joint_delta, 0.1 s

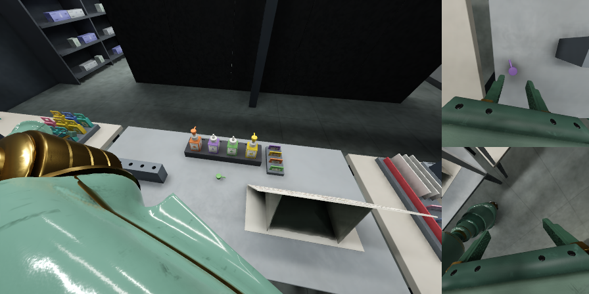R joints 109 13 67 106 23 131 8, 199 -583 439, 0 0 -100, 0 -100 0, 110. L joints 122 134 -118 66 104 -92 -15, -13 737 94, 0 -2 -100, 32 -95 2, 45. Torso joints 401. Base. Head 39 49. Camera 105 50 635, 51 42 -75, 63 -77 0

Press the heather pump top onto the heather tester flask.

R500500500500501500500500 L519498479481482521484500 E500500
